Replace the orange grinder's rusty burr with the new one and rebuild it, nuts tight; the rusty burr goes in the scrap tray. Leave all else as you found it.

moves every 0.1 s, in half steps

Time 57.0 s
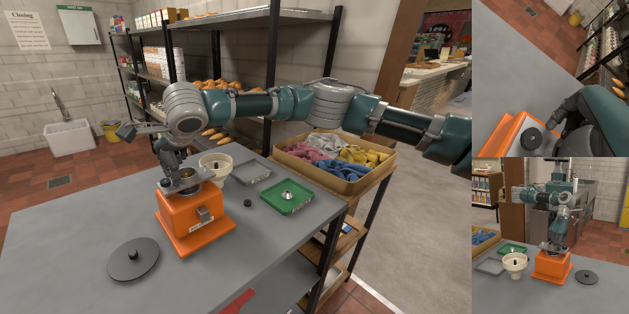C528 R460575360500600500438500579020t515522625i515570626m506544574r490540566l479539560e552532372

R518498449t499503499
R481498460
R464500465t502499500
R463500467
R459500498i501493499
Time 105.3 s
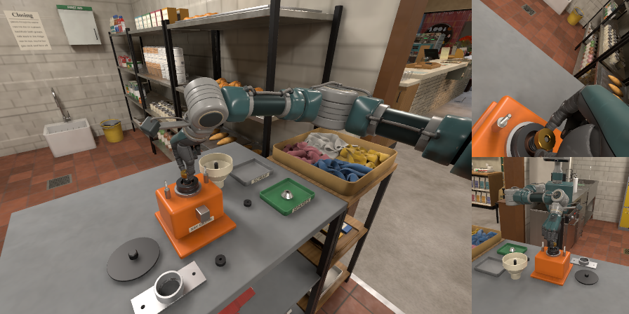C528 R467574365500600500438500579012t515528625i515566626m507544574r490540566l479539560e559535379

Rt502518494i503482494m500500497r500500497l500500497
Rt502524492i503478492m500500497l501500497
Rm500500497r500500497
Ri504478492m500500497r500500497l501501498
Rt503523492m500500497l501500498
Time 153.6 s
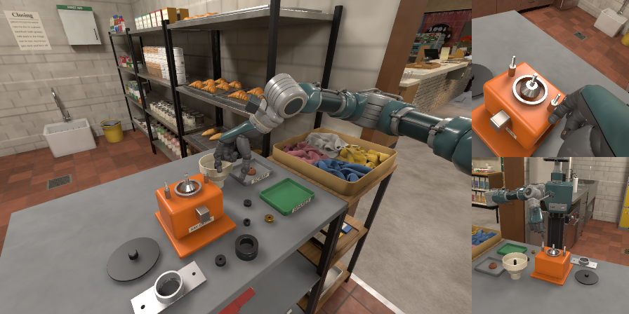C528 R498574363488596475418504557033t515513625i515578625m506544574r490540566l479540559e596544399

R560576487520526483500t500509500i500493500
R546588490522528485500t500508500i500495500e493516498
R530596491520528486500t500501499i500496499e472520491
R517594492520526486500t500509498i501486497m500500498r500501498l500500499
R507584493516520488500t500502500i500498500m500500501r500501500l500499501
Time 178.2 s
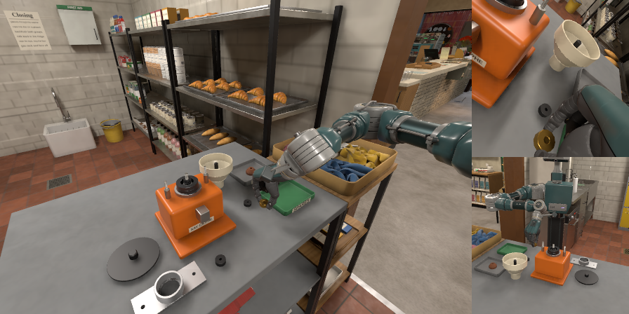C528 R517595365500600500439500579011t515528624i517563625m506544564r490541557l479541552e598551399

R429414498
R421424498t503518495m500501499r500501499l500501499
R417432499
R411438499
R407444498
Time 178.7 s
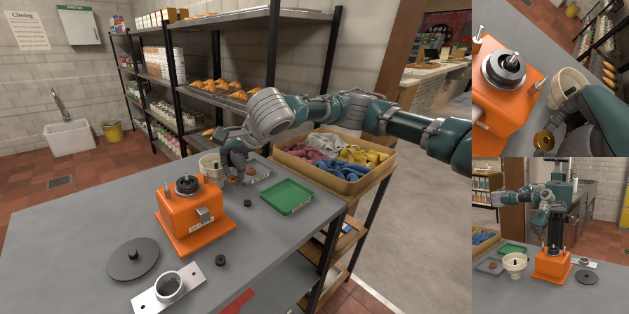C528 R495577365501600500439501579012t516528624i517563625m506545563r490542556l478542551e580542393

R404448498e434468463
R402454499e435466457
R404462501
R411472499
R435490498
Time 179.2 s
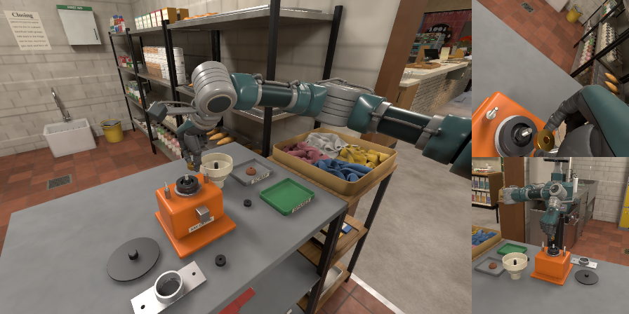C528 R470567365501600500439501579012t516528624i517563625m506545563r490542556l478542551e561534381

R462504498
R484508498
hold
hold
hold
hold
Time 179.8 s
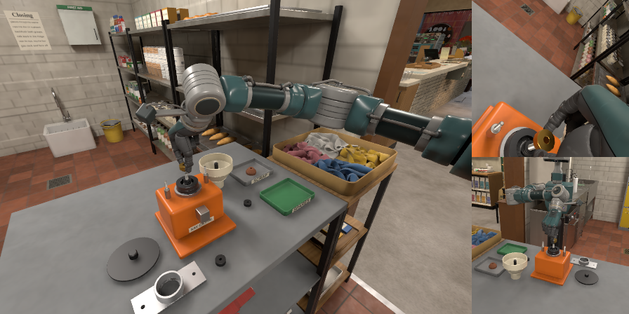C528 R467568365501600500439500579012t516528624i517563625m506545563r490542556l478542551e558534378

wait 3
R502502496
R503504494
R504508496t503518495i501484495r500501499
R503508497
R502510496
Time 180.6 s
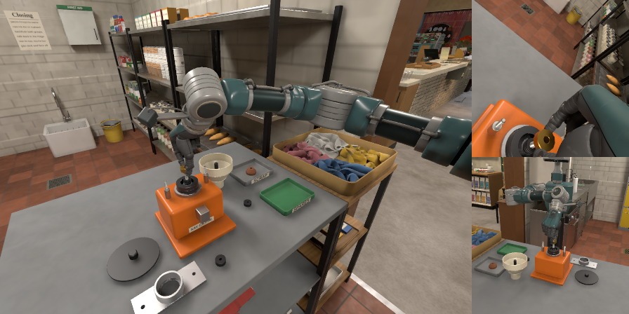C528 R467570365501600500439500579011t517528624i515564626m506545563r490543556l478542551e558535379

R502510496
R500510497
R500510497
R500510497
R500508497
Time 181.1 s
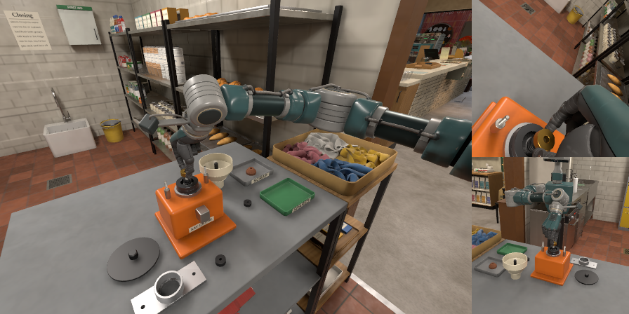C528 R467573365501600500439500579011t518528624i515564626m506545563r490543556l478542551e558537379

R500506497t501516495
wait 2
Rt500512496i502487496
Rt500504499i501496499
Rt500499500i500501500
Rt500499500
Rt501499500i500502500
Rt501498500i500502500
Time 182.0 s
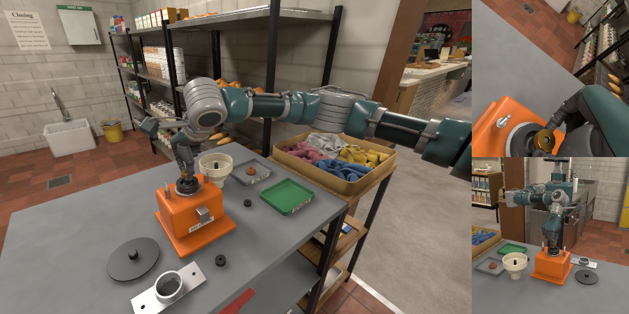C528 R467574365501600500439500579015t518526624i515566626m506545563r490543556l478542551e558538379

Rt500496500i500506500m500500502r500499502l500499501
Rt499496500i500504500m500501504r500497503
Rt498499500m500498507r500498506l500499504
Rt498500500m500498508r500499504l501497505
Rm500498505r500500503l501498506
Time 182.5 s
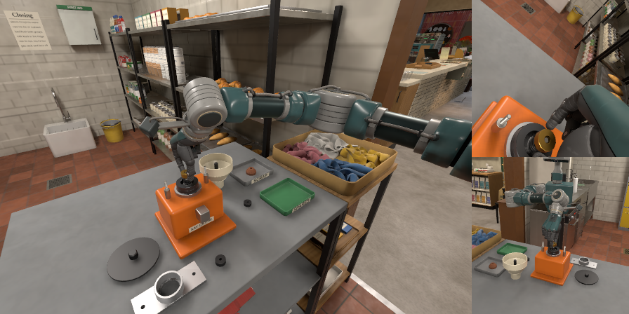C528 R467574365501600500439500579019t516523624i515571626m507543571r490540561l478539555e558538379

Rm500499503r500501504
R500498492m500500502r500500504l500501503
R496496470l500500502
R497498453m500501502r500500502l500500501
R508498473
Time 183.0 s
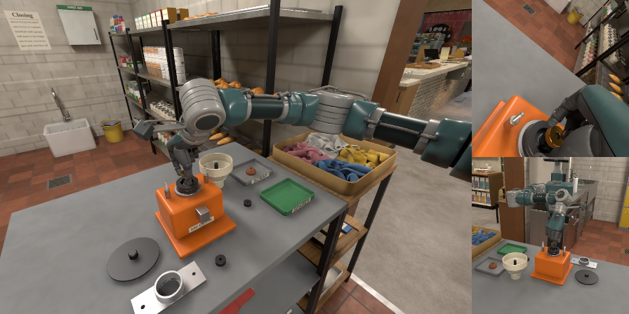C528 R466574359500600500439500579021t516523624i515574626m507543574r490540566l478539559e556537377

R524500508i500496499e521498519
R538500525i500494499
R543500531
R512500541i499487498
R472498549i500490498
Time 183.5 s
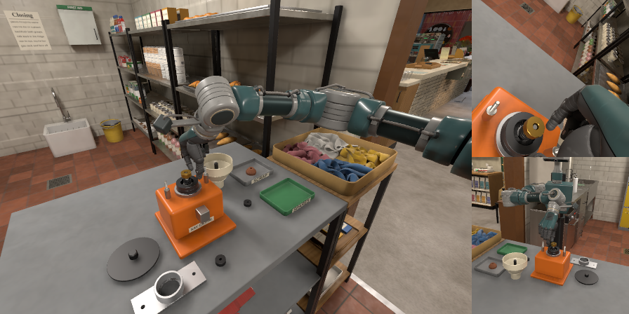C528 R471573368500600500439500579018t516523624i515568625m507544574r490541566l478539559e562537382

R456502523i500499500
R461502485i500503501
R464498471
R465498467t508504500
R491500453t511510500e485492484
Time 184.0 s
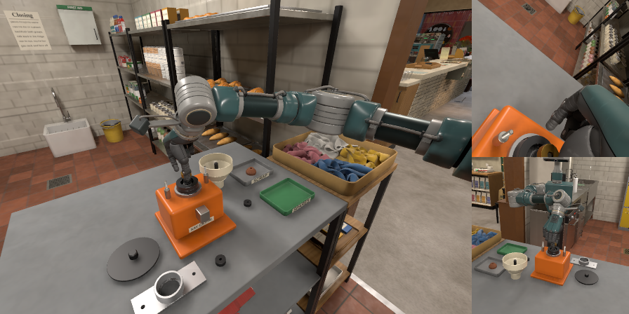C528 R462573365501600500439501579023t514518625i515570625m507544574r490541566l478539559e555537375

R528502445t508512499
R546498473t501503500
R542496510t498500500
R539498526t497498500
R542500532
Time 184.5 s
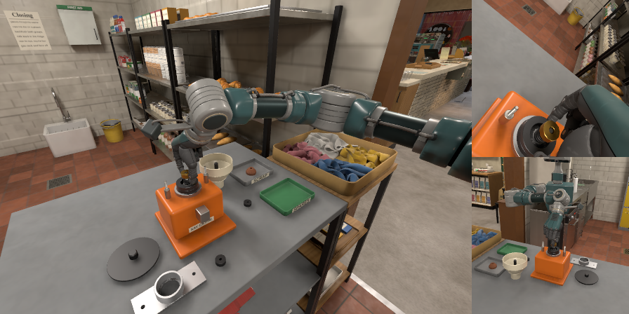C528 R470574363500600500439500579022t515524624i515578626m507544574r490541566l478539559e560537380

R513500543i499489498
R473500550i500491498
R456502523i500498500
R461502485i500501501
R464498468i500502501
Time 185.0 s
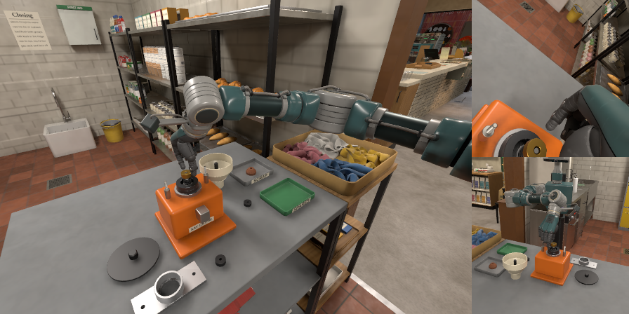C528 R466574369501600500439501579023t506519624i515570626m507544574r490541566l478539559e559538379

R465498464t509502501e471492470
R491498450t513508501
R525500445t511512500
R543500473t502504500
R542496510t498500500
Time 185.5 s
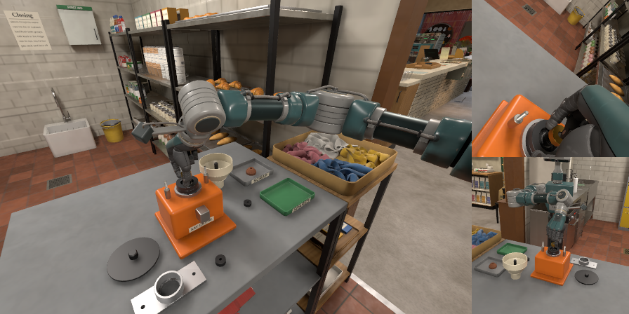C528 R467574359500600500438500579019t518525625i516573626m507544574r490541566l478539559e556537377

R540498525
R542500532
R513500543i499489499
R472498549i500492499
R454502522i500498500e478494480
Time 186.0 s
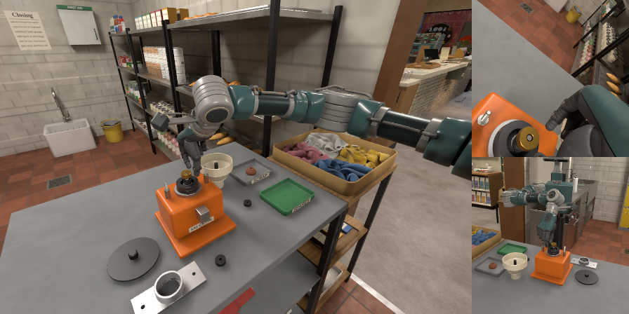C528 R469574371500600500439501579018t516523625i515569625m507544574r490541566l478539559e562538382

R459502484i500501500
R464498468
R464498465t508503500
R491500453t512508500
R527500447t510512499
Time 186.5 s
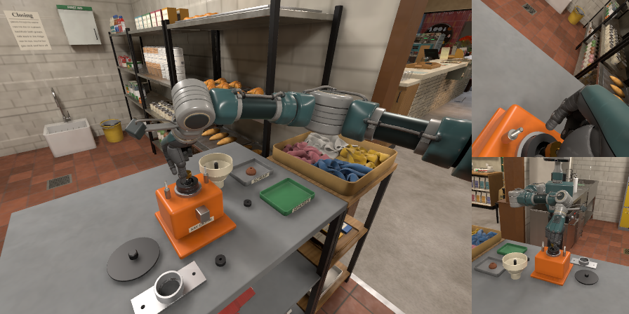C528 R463574361501600500439501579020t516522625i515570626m507544574r490541566l478539559e554537375

R545498471t502504500
R541496508t498500500
R540500525e535496531
R545502527e533498529
R535500514t499499500i499489499
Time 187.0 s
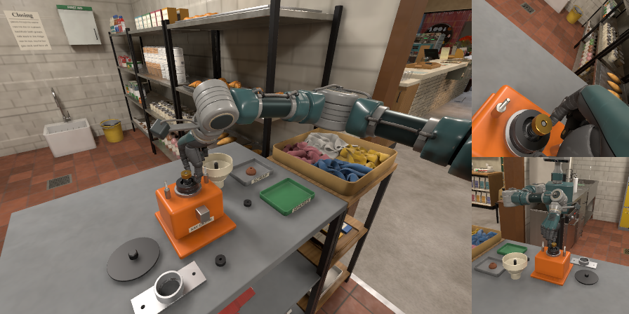C528 R473574364500600500439500579020t516524625i515573626m507544574r490541566l478539559e562537382

Ri499490498
R499500496i500498499
Ri500501500
hold
R501498499i500502501
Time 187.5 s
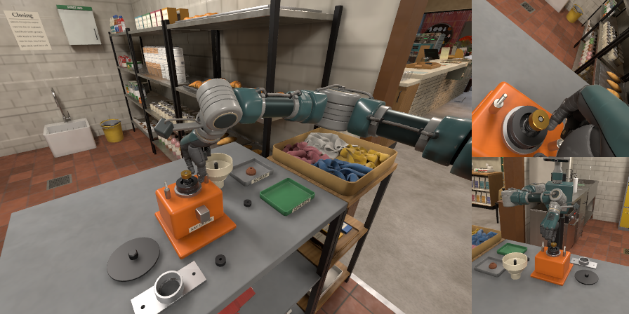C528 R474574364501600500439500579019t515523625i515570625m507544574r490541566l478539559e563538382

R501496499
hold
hold
hold
R478498526
R458498549
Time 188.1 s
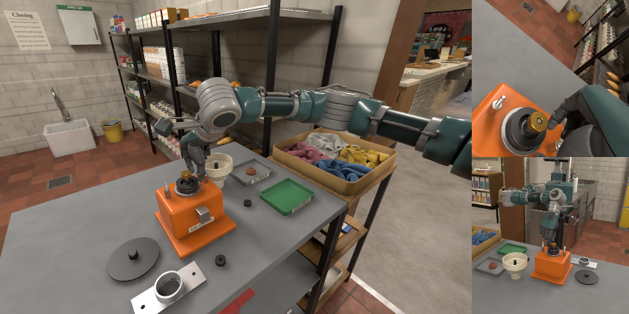C528 R472574366501600500439500579019t515523625i515571626m507544574r490541566l478539559e562537382

R456500526
R465500486
R464498468
R463500464t508503500
R490500449t512508500
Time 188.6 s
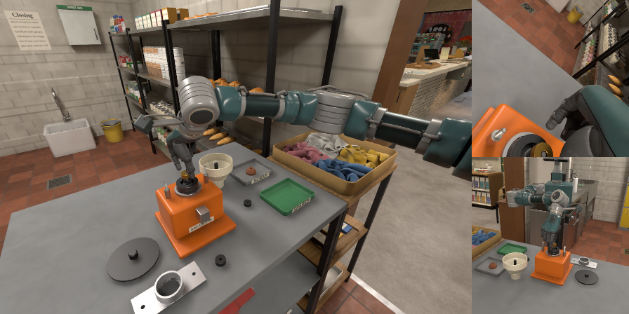C528 R463574366501600500439501579029t507513625i515571626m507544574r490541566l478539559e555537376

R525500443t512514499e504496504
R545500471t503505500
R542496510t499500500
R540498525t497498500
R540500531i499494499
